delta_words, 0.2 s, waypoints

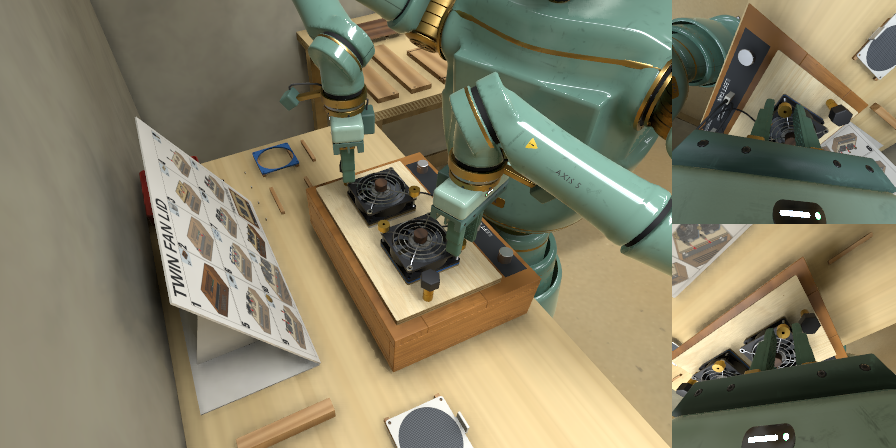R -10 485 608, 0 100 0, -7 0 100, 24. L 152 493 442, 0 100 0, -71 0 -70, 28. Base. Camera 660, -5 71 70, 100 6 0

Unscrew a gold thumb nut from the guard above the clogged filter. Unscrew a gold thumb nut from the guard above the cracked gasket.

R left 1 down 7 near 1 tipaway 0 L left 1 cw 13 B500500500
